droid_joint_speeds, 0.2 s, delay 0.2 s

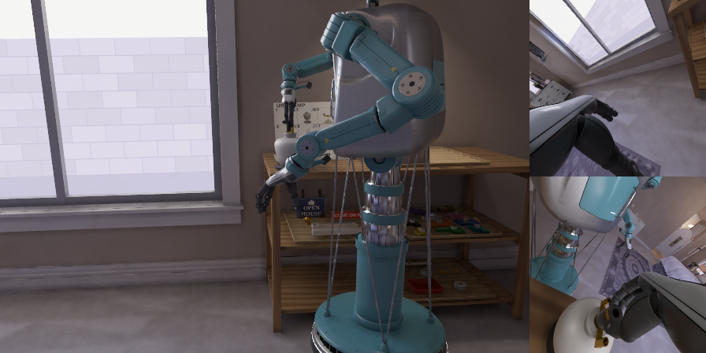R joints 98 45 -108 87 130 -64 -83, 462 -188 942, 0 -1 -100, -34 94 -1, 22, tips 14 27 124, 24 64 125, 7 64 125. L joints -56 22 20 126 34 -31 -5, 179 374 747, 0 0 -100, -100 0 0, 96, tips 15 12 123, 21 -106 124, 4 -106 125. Torso joints 323. Base. Camera -387 1330 1097, 53 -82 -22, -84 -54 -2

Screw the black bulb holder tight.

[0.43, 0.17, -0.60, 0.60, -0.98, 0.95, 2.00, 0.93, 0.000, 0.000, 0.000, 0.000, 0.000, 0.000, 0.000, 0.000, 0.000, 0.02, 0.00, -0.02, -0.03, -0.01, 0.01, -0.01, 0.00, 0.000, 0.000, 0.000, 0.000, 0.000, 0.000, 0.000, 0.000, 0.000, 0.008, 0.000, 0.000, 0.00]
